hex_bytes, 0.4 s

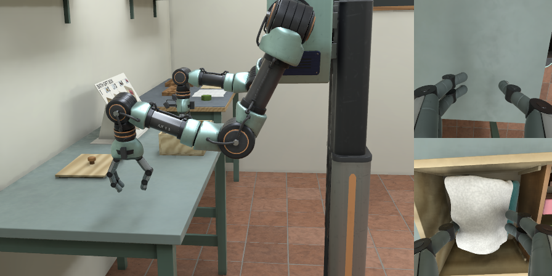R -105 490 2074, 0 100 0, 14 0 99, 71, tips 0 -45 145, 12 44 147, -12 44 146. L -226 478 1394, 3 98 17, 99 -1 -12, 50, tips 0 34 146, 12 -33 147, -12 -33 147. Base. Camera 563, -1 24 97, 100 2 0

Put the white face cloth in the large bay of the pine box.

80A7F36868008008006F68008008008008008008008008008008008008008008009AB800800800800800800800800800800800800
